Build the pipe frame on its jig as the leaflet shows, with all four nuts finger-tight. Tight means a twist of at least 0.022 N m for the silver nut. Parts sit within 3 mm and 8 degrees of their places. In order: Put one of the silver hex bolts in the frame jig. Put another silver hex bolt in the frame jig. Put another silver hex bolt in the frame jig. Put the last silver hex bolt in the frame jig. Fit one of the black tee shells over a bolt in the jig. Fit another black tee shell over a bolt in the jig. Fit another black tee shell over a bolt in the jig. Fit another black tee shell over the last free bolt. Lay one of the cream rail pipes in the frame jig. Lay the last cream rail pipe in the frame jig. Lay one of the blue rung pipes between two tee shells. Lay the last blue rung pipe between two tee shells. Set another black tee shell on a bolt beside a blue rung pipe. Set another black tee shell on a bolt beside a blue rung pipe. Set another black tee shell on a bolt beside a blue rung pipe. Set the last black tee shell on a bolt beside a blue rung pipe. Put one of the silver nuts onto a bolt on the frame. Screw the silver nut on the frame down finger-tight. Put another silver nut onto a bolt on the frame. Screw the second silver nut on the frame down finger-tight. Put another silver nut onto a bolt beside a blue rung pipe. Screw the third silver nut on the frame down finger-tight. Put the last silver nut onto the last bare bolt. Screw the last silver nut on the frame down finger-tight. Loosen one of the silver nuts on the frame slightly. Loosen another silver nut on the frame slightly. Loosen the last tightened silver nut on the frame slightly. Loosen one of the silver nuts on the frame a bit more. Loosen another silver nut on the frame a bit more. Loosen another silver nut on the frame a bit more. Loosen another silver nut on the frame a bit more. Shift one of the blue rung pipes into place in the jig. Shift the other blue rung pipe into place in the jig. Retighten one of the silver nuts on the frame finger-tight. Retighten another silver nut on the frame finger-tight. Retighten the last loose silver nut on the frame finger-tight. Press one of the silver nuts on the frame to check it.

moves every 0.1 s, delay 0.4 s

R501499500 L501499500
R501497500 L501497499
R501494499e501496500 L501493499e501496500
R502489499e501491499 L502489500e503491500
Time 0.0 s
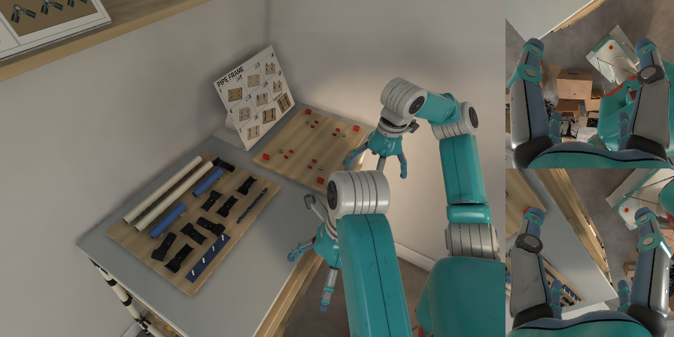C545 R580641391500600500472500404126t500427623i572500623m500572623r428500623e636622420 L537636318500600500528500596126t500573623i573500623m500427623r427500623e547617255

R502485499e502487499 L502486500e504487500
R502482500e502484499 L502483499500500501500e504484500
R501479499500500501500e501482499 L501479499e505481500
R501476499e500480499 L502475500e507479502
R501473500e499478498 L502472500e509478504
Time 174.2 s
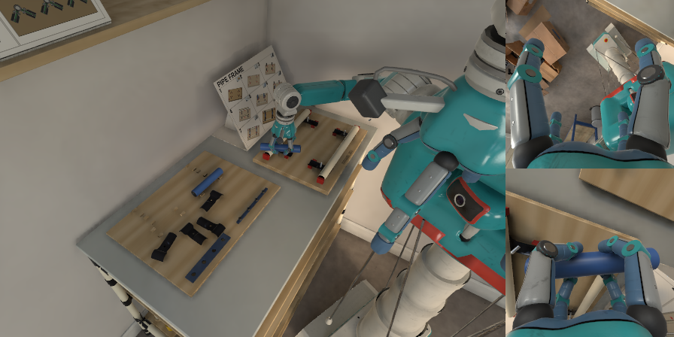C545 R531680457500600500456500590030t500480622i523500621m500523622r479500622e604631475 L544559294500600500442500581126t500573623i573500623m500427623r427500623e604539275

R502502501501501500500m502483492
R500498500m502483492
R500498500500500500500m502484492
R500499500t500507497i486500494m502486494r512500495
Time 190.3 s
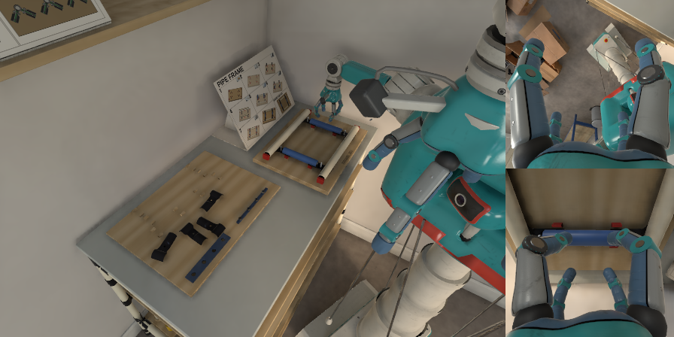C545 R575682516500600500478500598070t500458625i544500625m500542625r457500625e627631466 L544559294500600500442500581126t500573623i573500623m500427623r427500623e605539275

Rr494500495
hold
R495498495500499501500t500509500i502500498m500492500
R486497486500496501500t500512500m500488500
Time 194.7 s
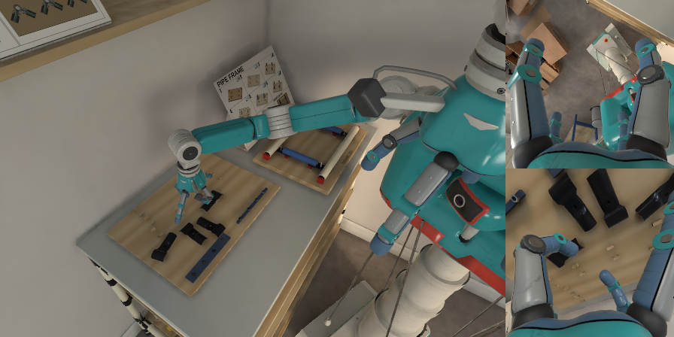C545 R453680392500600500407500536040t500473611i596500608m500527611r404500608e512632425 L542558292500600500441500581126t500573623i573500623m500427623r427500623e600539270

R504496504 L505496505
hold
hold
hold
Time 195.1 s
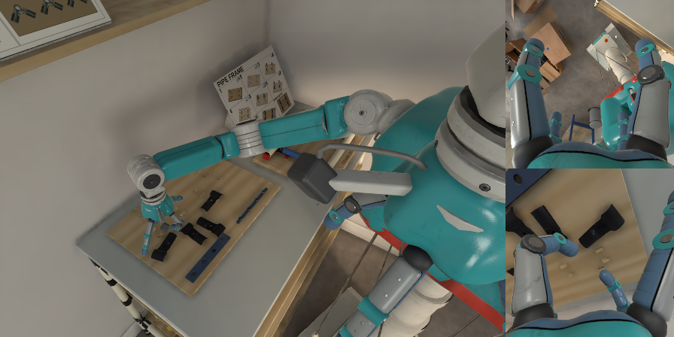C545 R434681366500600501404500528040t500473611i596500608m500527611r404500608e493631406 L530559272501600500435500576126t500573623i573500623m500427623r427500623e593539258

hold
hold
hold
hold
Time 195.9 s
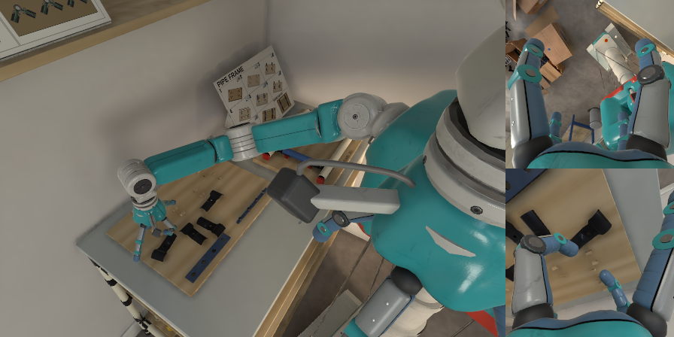C545 R433680367500600500404500529040t500473611i596500608m500527611r404500608e493632407 L529559273500600500435500576126t500573623i573500623m500427623r427500623e591539258

R500524501
R500519500
R500510500
hold
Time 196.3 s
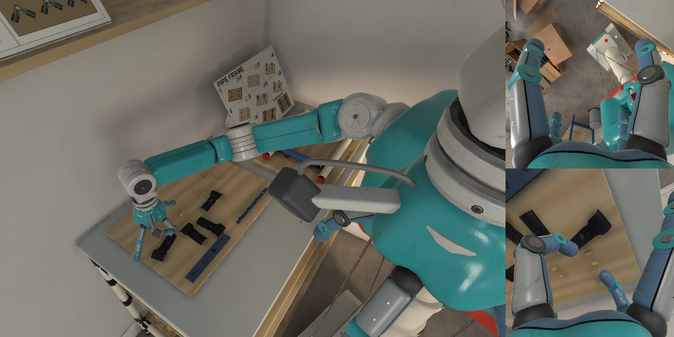C545 R433684367500600500404500529040t500473611i596500608m500527611r404500608e494633406 L528559272500600500435500576126t500573623i573500623m500427623r427500623e591539258

hold
hold
R501507501500501500500
R502517501500503500500
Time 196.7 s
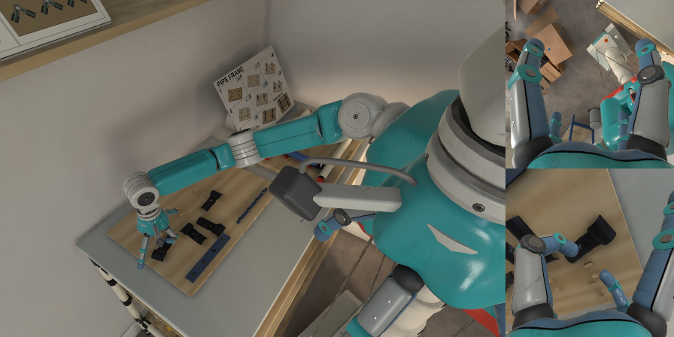C545 R433691367500600500404500529040t500473611i596500608m500527611r404500608e494635404 L528559272500600500435500576126t500573623i573500623m500427623r427500623e591539258

R502524501
R501525501500502500500
R500519500
R501512499
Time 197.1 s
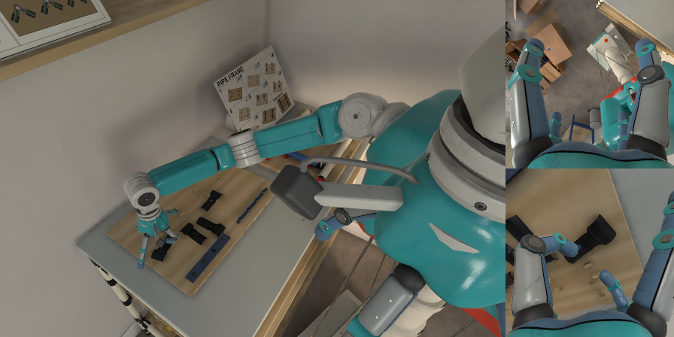C545 R433694367500600500405500530040t500473611i596500608m500527611r404500608e495637404 L528559273500600500435500576126t500573623i573500623m500427623r427500623e591539258

R501505500
hold
hold
Rm500500501
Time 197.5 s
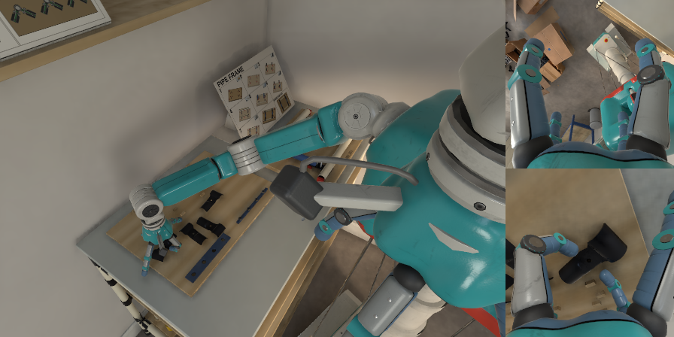C545 R433704367501600500405500533040t500473611i596500608m500527611r404500608e496639400 L528559273500600500435500576126t500573623i573500623m500427623r427500623e591539258

Rt500505501m500497501
Rm500496501
Rt500505500m500496500
Rt500503500m500495500
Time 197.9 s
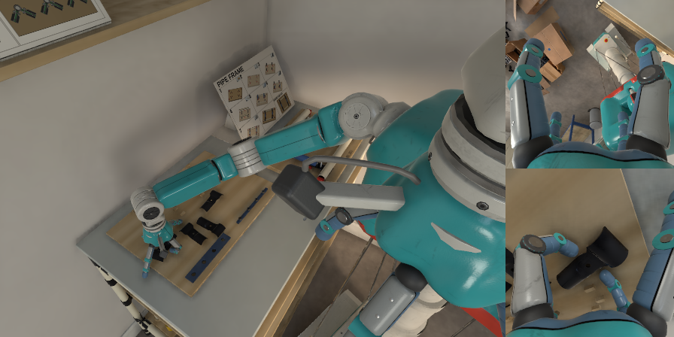C545 R433705367500600500405500533040t500473611i596500608m500527610r404500608e496639400 L529559273500600500435500576126t500573623i573500623m500427623r427500623e591539258

Rt500503500m500495500
hold
Rt500502501m500496501
Rt500503501m500496501
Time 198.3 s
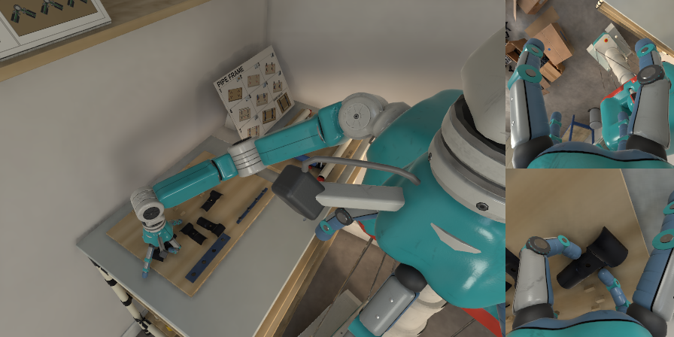C545 R433705367500600500405500533032t500478611i596500608m500524611r404500608e496639400 L529559273500600500435500576126t500573623i573500623m500427623r427500623e591539258

Rt500499500m500500501
R501498501t500502498i498500501m500495497r502500501
R501495501i497500503r504500503
R501489500t500504498m500494497r504500504
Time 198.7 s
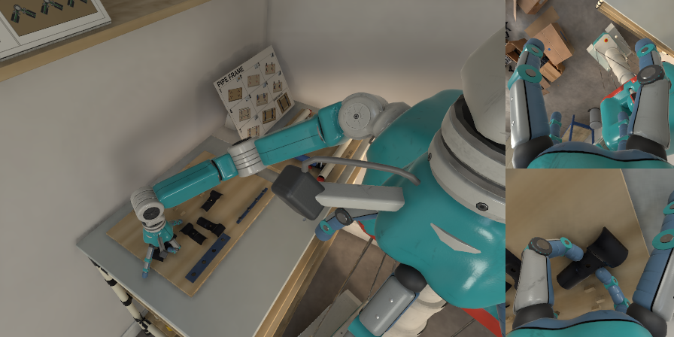C545 R433705367500600500405500533025t500481611i596500608m500519611r404500608e496639400 L529559273500600500435500576126t500573623i573500623m500427623r427500623e591539258

R501483500i497500502r502500502
R501474501i497500503r503500503
R500464501r502500502
R502459502i498500502
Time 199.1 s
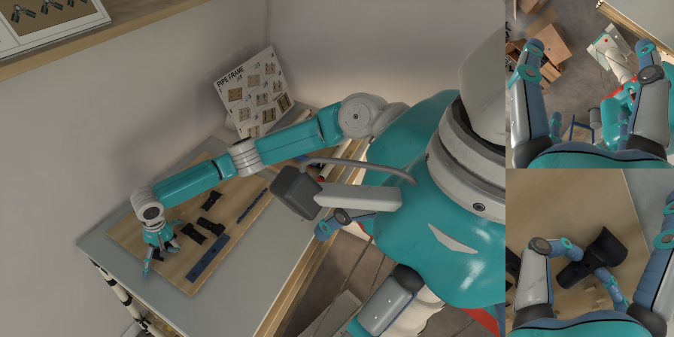C545 R433704367500600500405500533024t500481611i595500610m500518611r406500610e496639401 L528559273500600500435500576126t500573623i573500623m500427623r427500623e591539258

R504460505i499500501r499500499
R508473509i500500499
R511487512
R508495508
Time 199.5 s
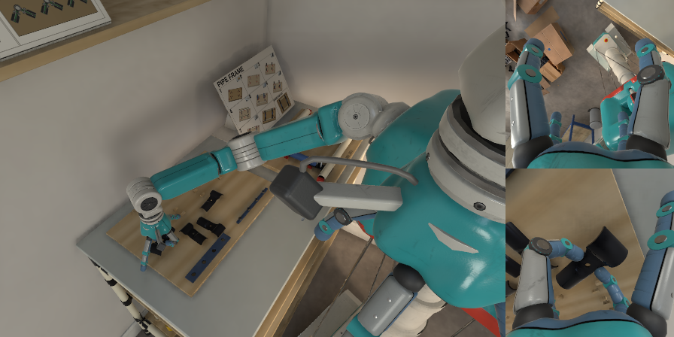C545 R433692367500600500405500533024t500481611i592500612m500518611r409500613e495635406 L528559273500600500435500576126t500573623i573500623m500427623r427500623e591539258

hold
hold
hold
Ri504500497r496500497
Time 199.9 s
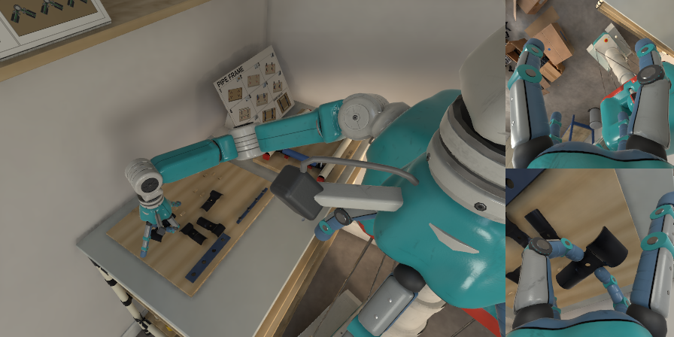C545 R437683371500600500405500533024t500481611i589500614m500518611r410500614e496634412 L528559273500600500435500576126t500573623i573500623m500427623r427500623e591539258

hold
hold
Ri504500497r496500496
Ri504500497r496500496
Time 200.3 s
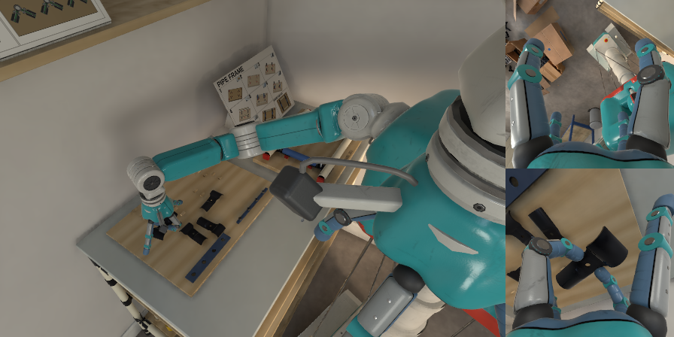C545 R437682371500600500405500533024t500481611i588500615m500518611r410500614e496634412 L528559273500600500435500576126t500573623i573500623m500427623r427500623e591539258

Ri504500497
Ri504500496
hold
hold
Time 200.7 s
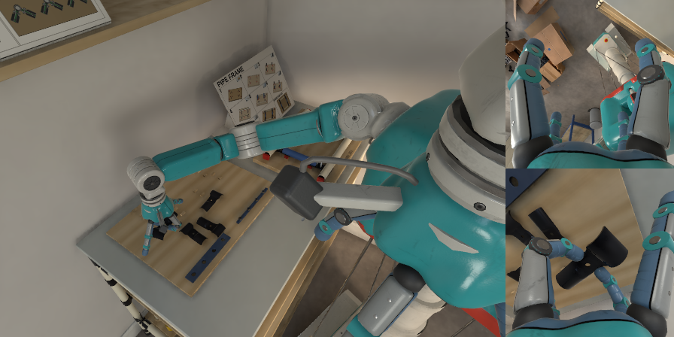C545 R437683371500600500405500533024t500481611i592500612m500518611r406500611e496634412 L528559273500600500435500576126t500573623i573500623m500427623r427500623e591539258

R510497512499505500500
R521495524499511500500
R531493536499518499500
R539493544500523498500e532500546
R543493549500524498500
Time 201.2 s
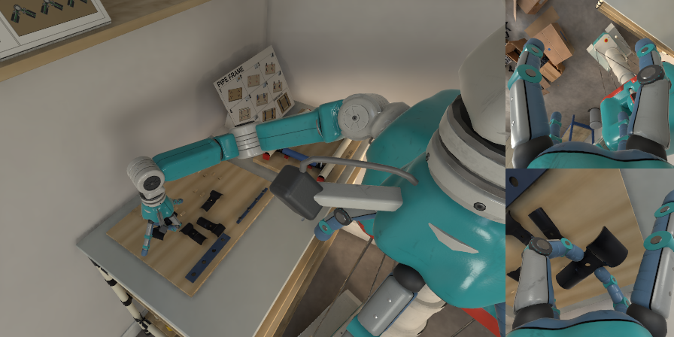C545 R438682373500600500407500535024t500481611i594500611m500518611r407500611e498634414 L528559272500600500435500576126t500573623i573500623m500427623r427500623e591539258

R545492551499525498500e544491550
R546492551499525498500e546486547
R546493550500525498500e549489539
R545495550500525497500
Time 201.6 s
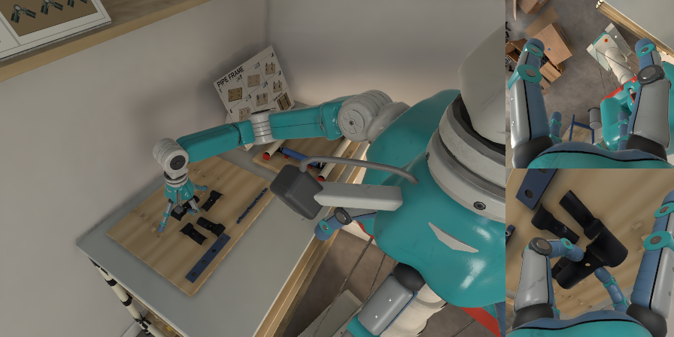C545 R451680389502600499419502559024t500481611i594500611m500518611r407500611e507635428 L528559273500600500435500576126t500573623i573500623m500427623r427500623e591539258

R544497551500525497500
R543498552501525497500
R544498551501525497500
R544499550501525497500
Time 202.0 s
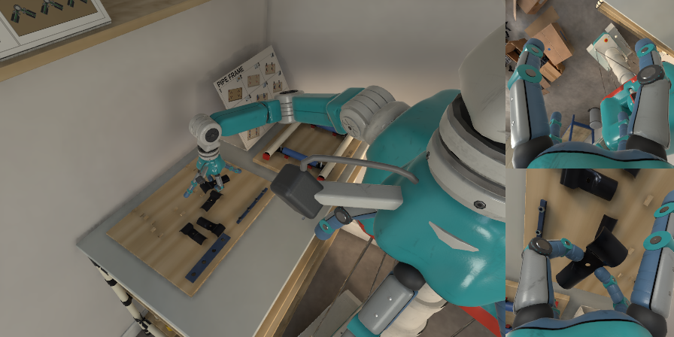C545 R473678414504600497452505588024t500481611i594500611m500518611r407500611e533630452 L529559273500600500436500576126t500573623i573500623m500427623r427500623e591539258

R544501550501525497500
R544503550501525497500
R543504549501525497500
R543505550501525497500e540501493
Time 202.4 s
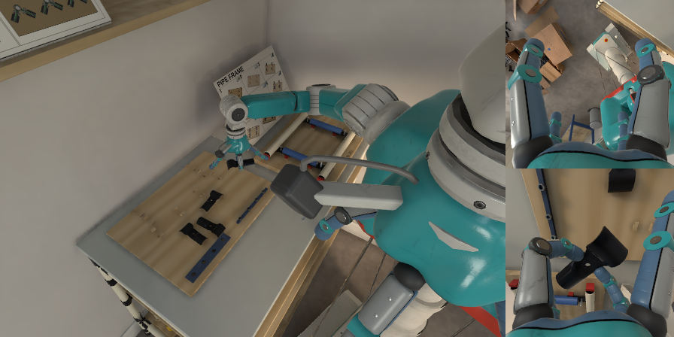C545 R492677437506600496489505599024t500481611i594500611m500518611r407500611e558629459 L529559273500600500435500576126t500573623i573500623m500427623r427500623e591539258

R543507549502524496500
R541511546502523496500
R536515541502520497500
R523520525501513498500
